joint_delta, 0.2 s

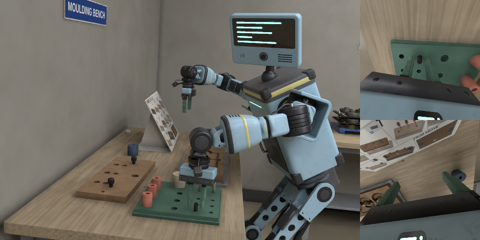R joints 139 76 -98 112 -79 101 -121, 421 -409 171, -1 1 -100, -37 -93 0, 110. L joints 132 66 -121 73 -79 76 -111, 521 552 28, 0 0 -100, 91 -42 0, 28. Torso joints 409. Base. Camera 742 1669 519, -13 -97 -19, -99 12 6

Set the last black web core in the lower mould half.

L500500500500500500500472
